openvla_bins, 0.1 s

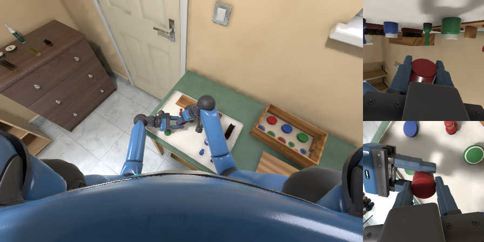R 8 0 769, -42 32 85, 83 -23 50, 42. L -1 11 803, 95 5 31, -6 -94 32, 41. Base. Camera 817, 0 -46 -89

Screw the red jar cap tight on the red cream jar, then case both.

128 128 128 110 142 164 87 128 128 128 128 128 128 4 128 128 128
